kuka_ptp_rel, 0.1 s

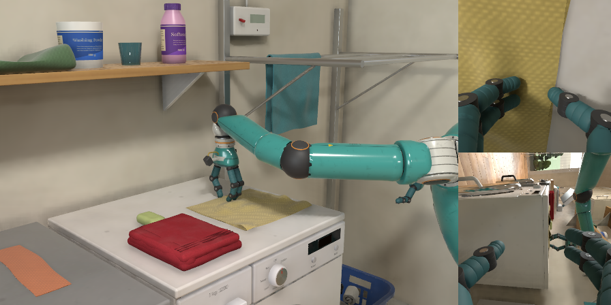R joints 18 32 5 139 101 -67 -51, 318 -69 842, 8 99 -13, 1 13 99, 69, tips 0 -44 145, 12 43 147, -12 43 147. L joints 99 70 -44 60 -101 106 11, 621 427 868, -1 0 -100, 100 0 -1, 31, tips 0 24 146, 12 -24 147, -12 -24 147. Torso joints 333. Camera -362 1394 1317, 69 -69 -23, -71 -71 0

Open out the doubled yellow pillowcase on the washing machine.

R: GRIP(69.3)
L: PTP_REL {A1 0.38, A2 0.08, A3 -0.01, A4 -0.16, A5 0.00, A6 0.34, A7 -0.12}
L: GRIP(33.3)
